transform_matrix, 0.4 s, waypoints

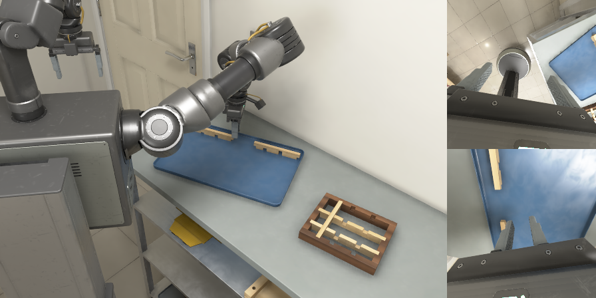R 441 -500 92, -1 0 -100, -95 32 0, 31. L 458 -22 340, 0 0 -100, 0 -100 0, 110. Base. Camera -700 -297 938, 77 -11 -62, -13 -99 1
right matrix: -0.320 -0.947 -0.006 0.441 -0.947 0.320 -0.004 -0.500 0.006 0.004 -1.000 0.092; gripper: 0.031
left matrix: 1.000 0.001 0.000 0.458 0.001 -1.000 0.002 -0.022 0.000 -0.002 -1.000 0.340; gripper: 0.110
base: 0.000 0.000 0.000

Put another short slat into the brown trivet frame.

right matrix: -0.527 -0.850 0.001 0.543 -0.850 0.527 -0.003 -0.430 0.002 -0.002 -1.000 0.070
left matrix: 1.000 0.001 0.000 0.457 0.001 -1.000 0.001 -0.022 0.000 -0.001 -1.000 0.340
